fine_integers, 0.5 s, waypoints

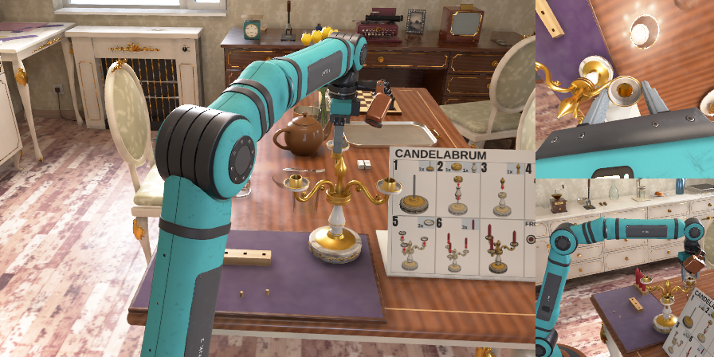R 549 -562 249, 0 0 -100, 87 -50 0, 57. Camera -440 -2 730, 83 -31 -46, -35 -94 0
54863,-56210,24914,-27155,-15782,-84,5659

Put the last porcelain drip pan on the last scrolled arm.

54824,-56237,23438,-27154,-15783,-85,4679
